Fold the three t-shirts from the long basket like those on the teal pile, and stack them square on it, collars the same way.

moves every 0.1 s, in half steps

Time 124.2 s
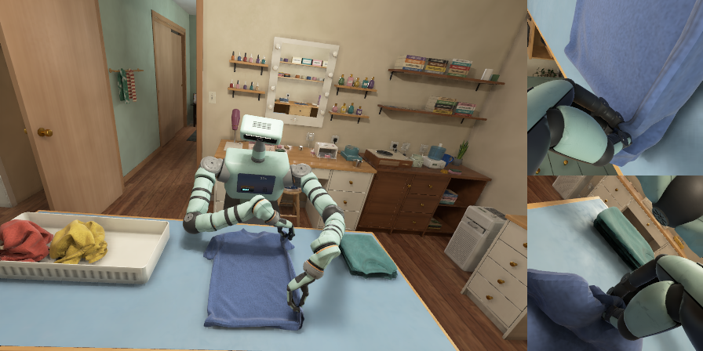C524 R538661454519598499598481507000t512541601i518548605m504547605e443651456 L545664373519589460598481505000t514462602i518452605m504457603e587630460

R449496499502498490500t506529480m501486492 L469492502500500489500i498527485m500509495
R461496500501500492500i497472484 L475494503499500491500
R483496500
R497498501 L499496502t504469479
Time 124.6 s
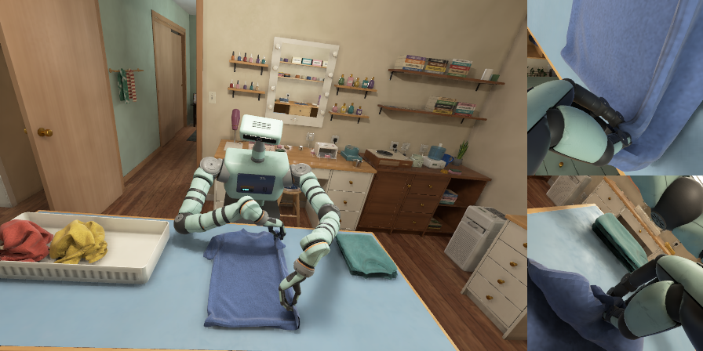C524 R530660453525597500597475507000t512541601i518548606m500546605e435654458 L540664373525588460597475505000t514462602i518452605m503459602e583628459

Rm504487493
hold
hold
hold
hold
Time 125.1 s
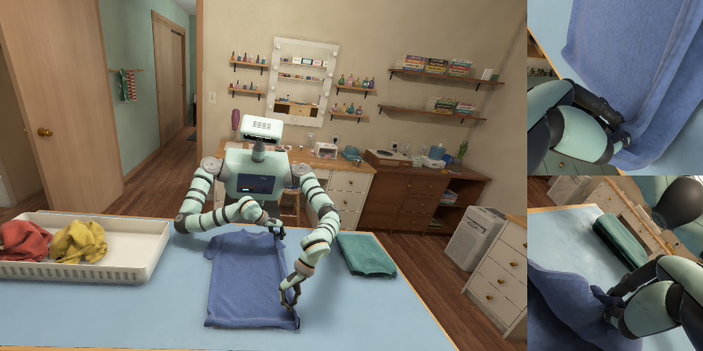C524 R530660453525597500597475507000t512541601i518548606m501545605e435654458 L540664373524588460597476505000t514462602i518451605m503459602e583628459

R501496503
hold
hold
R499498502501500498500
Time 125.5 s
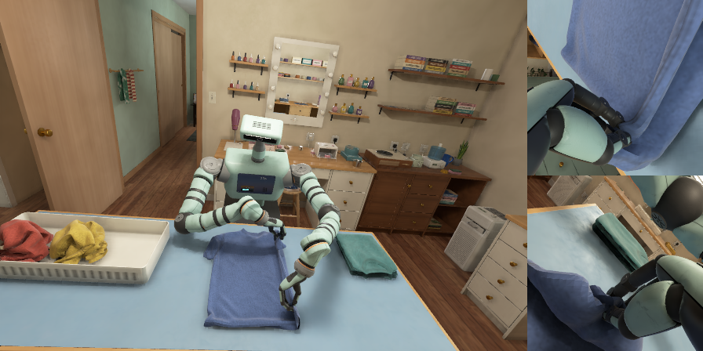C524 R530660453525597500597475507000t512541601i518548606m501545605e435654458 L540664373524588460597476505000t514462602i518451605m503459602e583628459

hold
Re486472488
Re469432475
Re466414473
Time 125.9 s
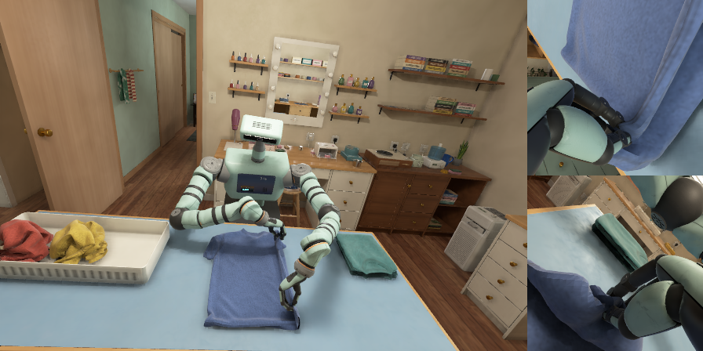C524 R530660453525597500596475507000t512541601i518548606m501545605e431647455 L540664373524588460597476505000t514462602i518451605m503459602e583628459

R499496504e473410476
Re480408481
Re488412487
R498496499
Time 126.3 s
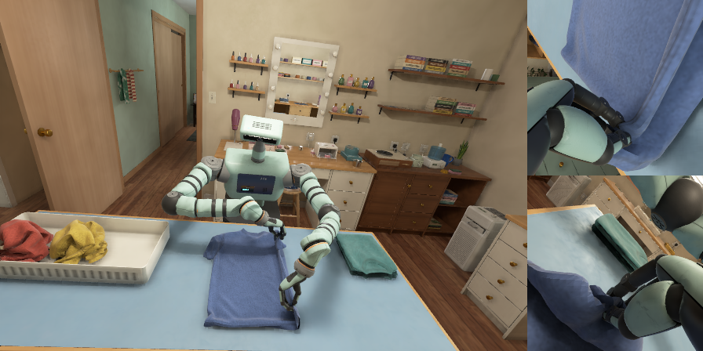C524 R530660453526597500596475507000t512541601i518548606m501545605e427626451 L540664373524588460597476505000t514462602i518451605m503459602e583628459

Re498484499
hold
hold
hold
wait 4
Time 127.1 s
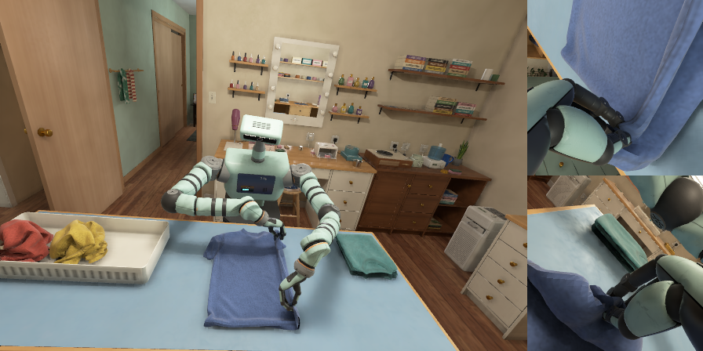C524 R530660453526597500596474507000t512541601i518548606m501545605e426624451 L540664373524588460597476505000t514462602i518451605m503459602e583628459

R480506503500500496500 L488502504500500494500
R461514500499500491500 L475506503502500490500
R453514498500500489500 L470506501500500489500t504469479
R457512500502500490500 L473504502500500489500
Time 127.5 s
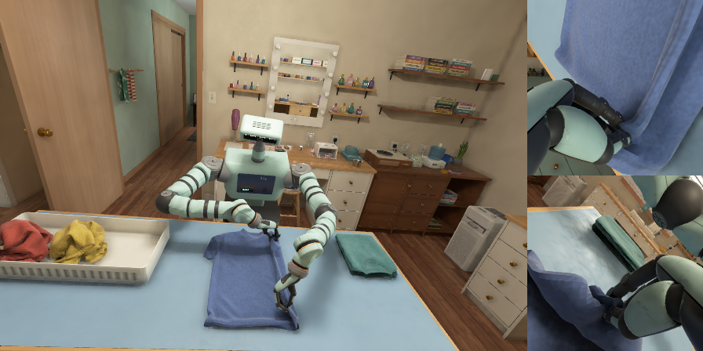C524 R523663453531595500595469507000t512541601i518548606m501545605e418628454 L536665372530587460595470505000t514462602i518451605m503459602e578627458

R476508501500500494500 L485500505
L497498503i497528485
hold
Li497528484m501509495
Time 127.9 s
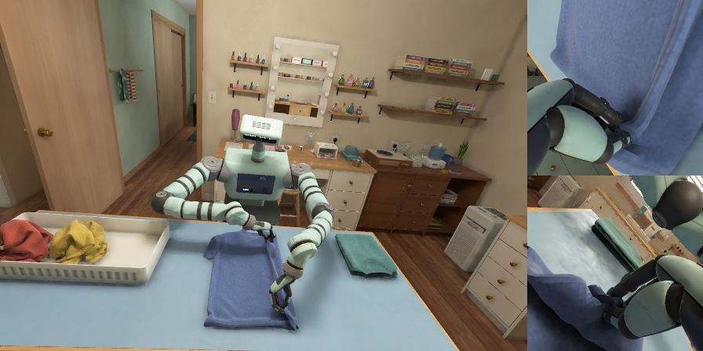C524 R521664453534594500594466507000t512541601i518548606m501545605e414630456 L534666372532586461594467505000t515461602i519452606m503459602e575627457

Lt504469479i497528484
hold
Lt504469479i497529484
hold
hold
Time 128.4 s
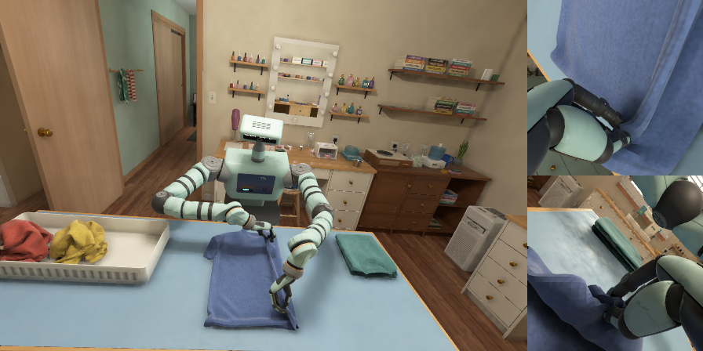C524 R520664453534594500594466507000t512541601i518548606m501545605e414630456 L534666372532586461594467505000t514461602i518451606m502460602e576627457

R490508503501500496500 L494502504500500496500
R478522502501500492500 L488510504499500491500t505468478m502508496
R471528501500500489500 L481514503500500489500
R470528501500500489500 L480514503501500487500
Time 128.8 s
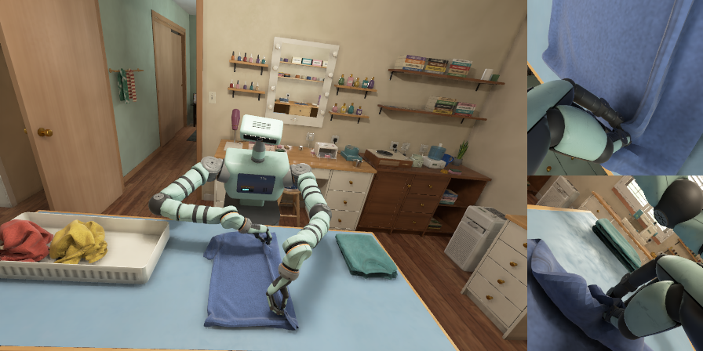C524 R517669453538592501592462507000t512541601i518548606m501545605e409635460 L532669372536584461593462505000t514461602i518451606m502460603e572627457

R480520501501500492500 L486508503501500492500i497530483
R495506502
hold
hold
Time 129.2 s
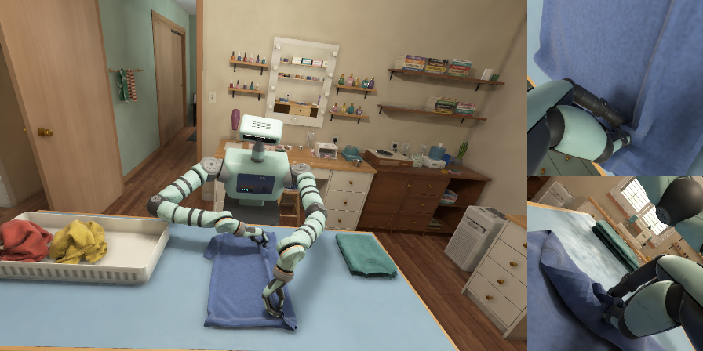C524 R514672452542591501591458507000t512541601i518548606m501545605e406639463 L530670372539583461591459505000t514461602i518451606m502461603e569627456

R501498503
hold
hold
R499496504 L494498504
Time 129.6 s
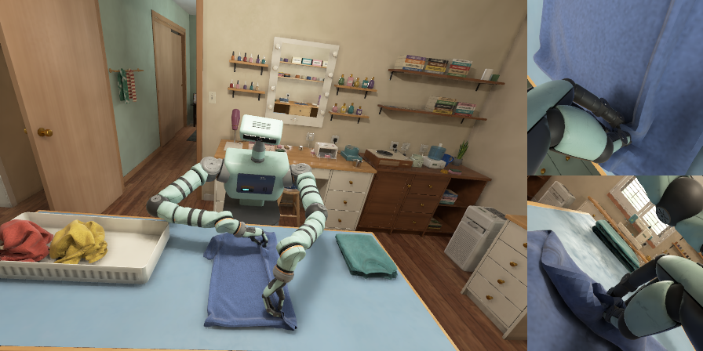C524 R514672452542591502591458507000t512541601i518548605m501545605e406639463 L530670372539583461591459505000t514461602i518451606m502461603e569627456

R497496503 L488500504
R495498502 L484500502
R495498502 L484500502
hold
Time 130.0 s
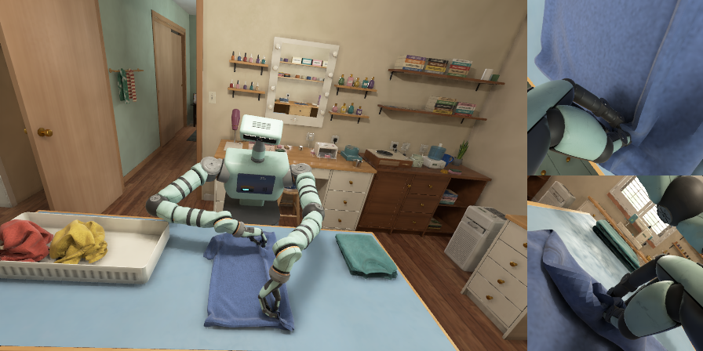C524 R513672452542591502591458507000t512541601i518548606m501545605e405639463 L527671372539583461591459505000t514461602i518451606m502461603e565627456

hold
hold
hold
hold
R503496503
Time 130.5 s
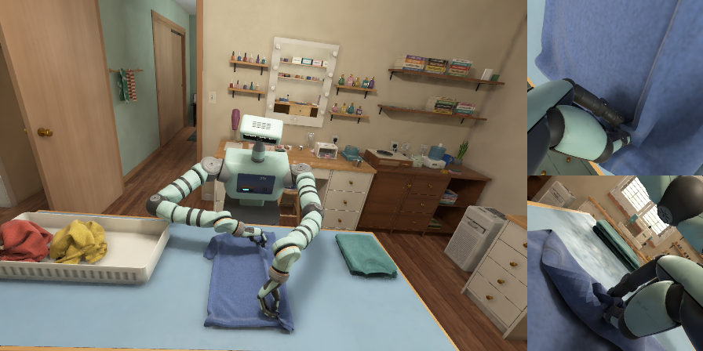C524 R513672452542591502591458507000t512541601i518548606m501545605e405639463 L527671372539583461591459505000t514461602i518451606m502461603e565627456

hold
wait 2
Rt506526483i497475486m504488493 Lt504471481i497528485m502506496
Rt503512494i498485494m503495497 Lt501485492i498517492m501500499
Rt502494502i499499499m503503500 Lt499504501i499503498m501492502
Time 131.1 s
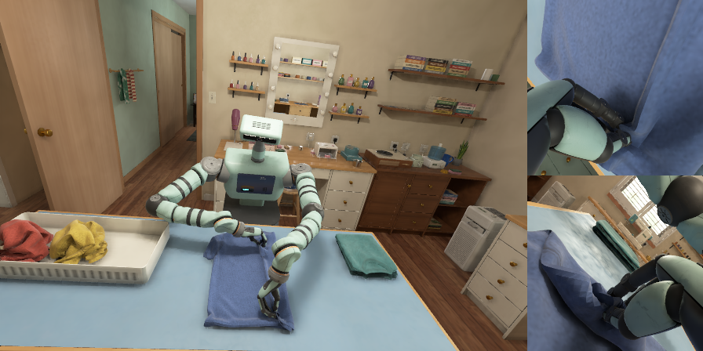C524 R513672452542591502591458507000t511540601i518548606m501546605e406639463 L527671372539583461591459505000t514461602i517451606m503459603e565627456

Rt501487503i499503500m502506500 Lt498511502i500498499m501489502
Rt502485503i500504499m502505499 Lt498513503m501489503
Rt501487502m501504500 Lt498512502m501492502
Rt500495501i500502500m501501500 Lt500504501m500498501
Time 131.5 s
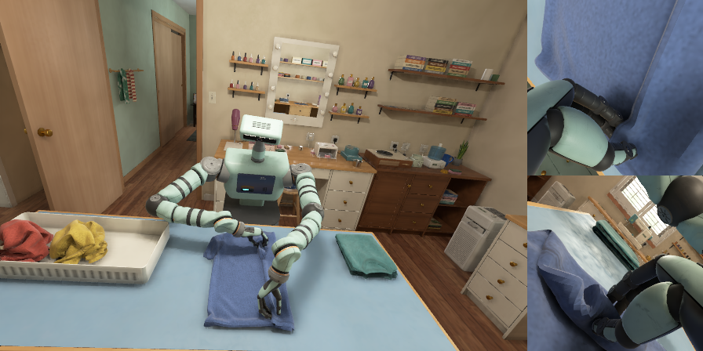C524 R513672452542591502591458507014t513525605i518552605m504552605e405639463 L527671372539583461591459505013t512474605i518449605m504448606e565627456

Rt500501500
Rt500497500i500505500m500505500 Lt500503499i500495500m499496499
Rt500496500i500505500
Lt500503500m500497500
hold
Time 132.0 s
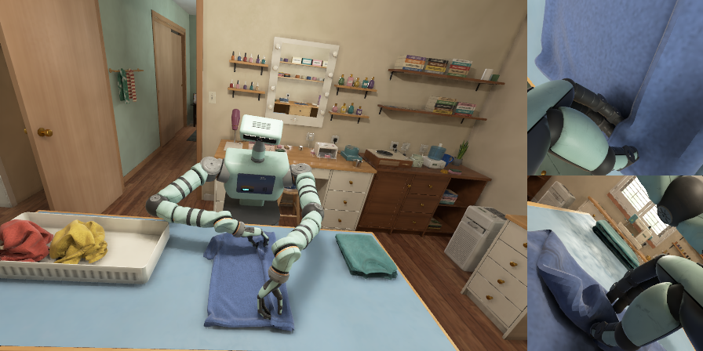C524 R513672452542591502591458507023t513522605i518557605m504557605e405639463 L527671372539583461591459505020t512477604i518445605m503444605e565627456

Rt500496500i500504500m500504500 Lt500506500i500495500m500495500
Rt500494500i500506500m500506500 Li500495500
hold
Li500498500
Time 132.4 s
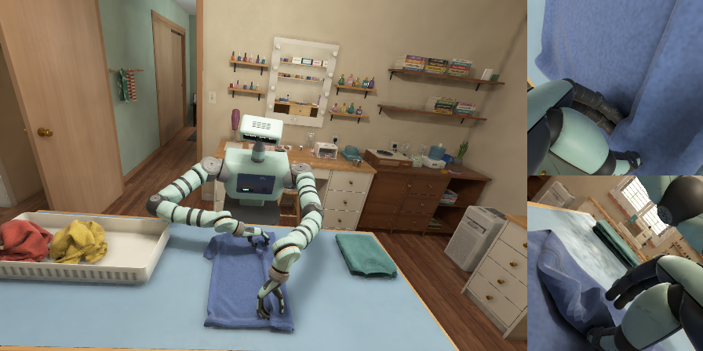C524 R513672452542591502591458507034t512516605i518563605m504563605e405639463 L527671372539583461591459505030t512482604i518440605m503439605e565627456

hold
hold
R499490504 L499490508
R493478501 L492478514
R488470502 L489470517
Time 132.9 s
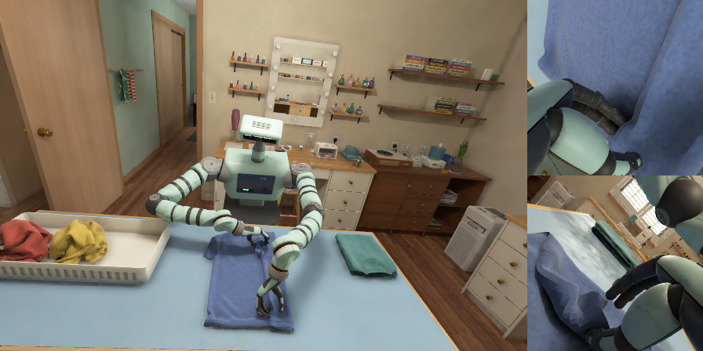C524 R512670452542591501591458507035t512516605i518563605m504563605e405637463 L526669373539583461591459505030t512482604i518439605m503439605e566626456

R486468503 L489468517
R487468501 L487468516
R488466502 L487470516
R480458496500502506500 L497460523503496503500m500499500e512478498
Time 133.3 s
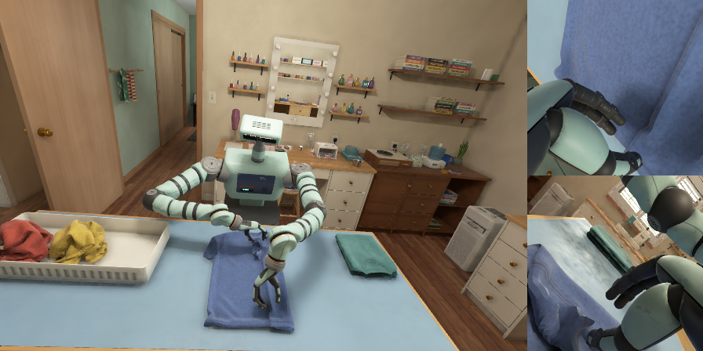C524 R509663452542591501591458507035t512516605i518563605m504563605e402633464 L523663376539583461591459505030t512482604i518439605m503439605e567624456

R467442485501506518500 L520440532507490505500
R461432478501508524500 L534428538510488508500t500501500i500499500
R458430476501510524500 L538428539511486509500
R458428475502510527500i500499500 L538428539511486509500
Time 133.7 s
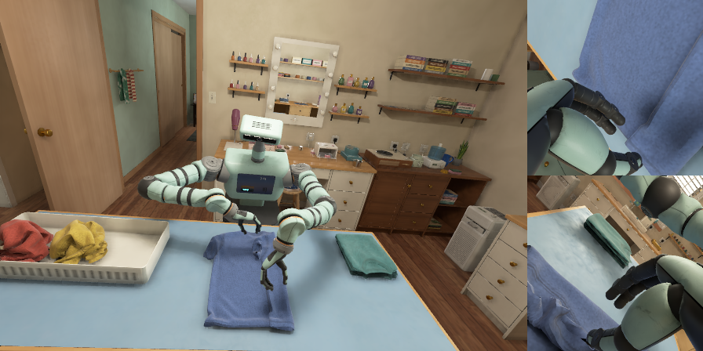C524 R500649447527596500596473501035t513516605i518563605m504563605e398618465 L529649383538587469592463510032t512483604i518438605m503438605e577617457

R457430474502508527500 L536426538511486509500
R457430474502508527500t500501500m500499500 L538428539513486510500t500501500m500499500
R458430475502510527500 L538428539513486510500
R458430475500510526500 L540426540511484509500i500499500
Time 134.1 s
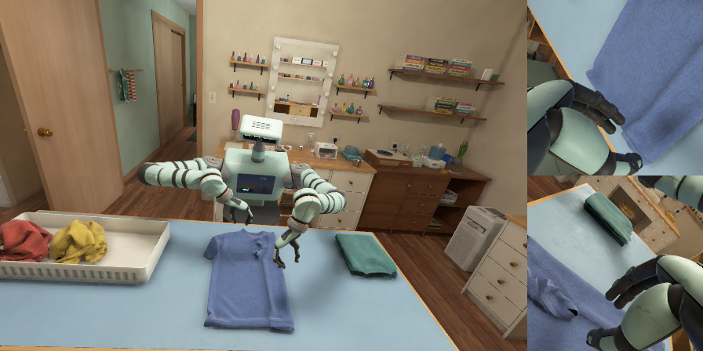C524 R489634441508600500600492494033t513516605i518562605m504562605e399603467 L537634392534592481593469517033t512483604i518438605m503438605e586609459

R458432476500508526500 L538426539511484509500
R458432476502508527500t500501500i500499500m500499500 L537428541511486509500
R457432474502510527500 L537428541511486509500
R457432474501510529500 L538428539511486509500t500501500m500499500
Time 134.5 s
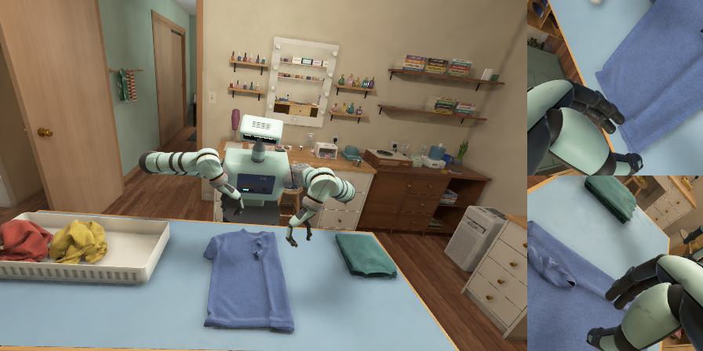C524 R478618436488599502598512487032t513517605i518561605m504561605e402592468 L545619401530595492593473526034t512483604i518437605m503437605e594600464

R457432472501510529500e532446500 L538428539513486510500
R470446479500506522500 L528444531510490506500
R486474492 L513472516
R496496499 L502494505502498501500
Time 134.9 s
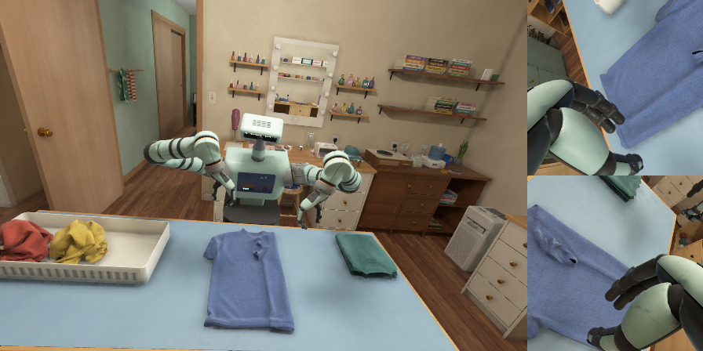C524 R471607432474597504595526483031t513517605i518561605m504561605e406584469 L552609407525597500592476530035t512484604i518437605m503437605e597593468

R498498499499502502500
hold
hold
R501512477493496495500 L484506528501504503500
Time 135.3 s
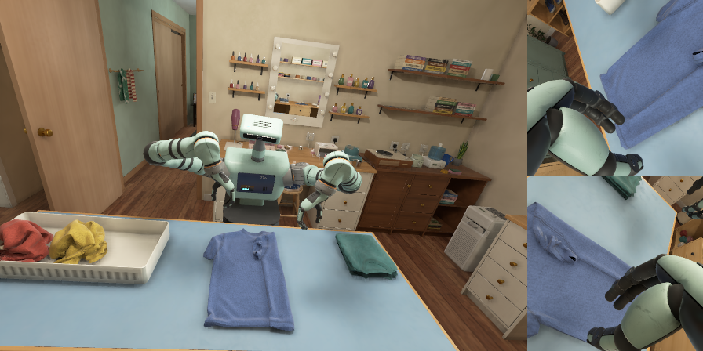C524 R471607431474596504595527482031t513517605i518561605m504561605e406583469 L551609407525597500592476531035t512484604i518437605m503437605e598593468

R502526447489492491500t500501500 L469518550501506507500
R500532435487490490500t500505499i500497500m500499500 L466524553501506509500
R500532435484490491500t500501500i500499500 L466524553503506510500
R499532437482492491500t500505499i500498500 L462524556503506508500
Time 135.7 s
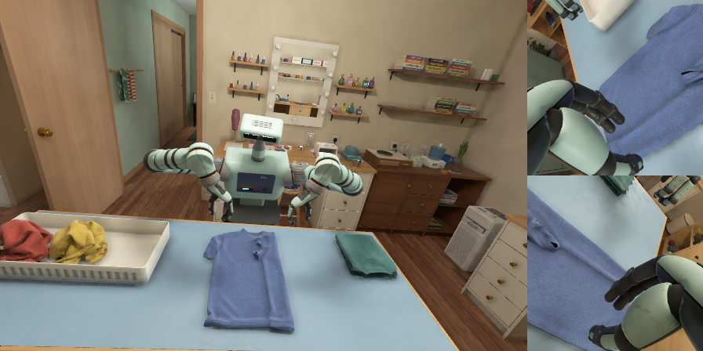C524 R471614417480598493597518486027t513520604i518559605m504560605e407591464 L544614418520598500595481526035t512484604i518437605m503437605e603597470

R499530439483492489500t500499500i500501500m500501500 L462524558503508508500
R499530439485490490500i500500501m500499500 L462522556503508510500
R500532435484490491500t500498500i500501500m500501500 L464524557503506510500
R500532435482492491500i500499500m500499500 L464524557504506510500
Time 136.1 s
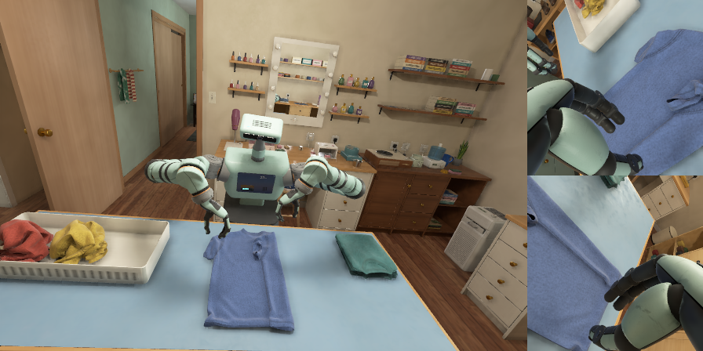C524 R471622402489598481599510492028t513520604i518560606m504560605e410599460 L535620430514599500597486521035t512484604i518437605m503437605e607601472

R499532437482492491500m500499500 L463522554504508510500
R499532437482490491500t500504500i500496500 L462522556503508508500
R501532440485490490500t500501500i500499500e527532481 L462524552503506508500
R501532460490494494500t500504499i500497499m500499500 L450530534501506507500
